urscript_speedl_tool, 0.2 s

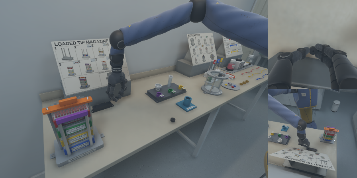R -87 474 703, -1 100 0, -75 -1 -66, 16, tips 0 -20 176, 15 18 178, -15 20 178. Base. Camera 542, 2 50 86, 100 -4 0

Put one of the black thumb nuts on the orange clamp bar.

speedl(in_tool([0.019, 0.086, -0.129, 0.05, 0.01, -0.69]), a=5)
rq_move(253)
set_thumb([0.000, 0.006, -0.006])
set_index([0.000, -0.005, -0.003])
set_middle([0.000, 0.000, 0.000])
set_base([0.000, 0.000, 0.00])
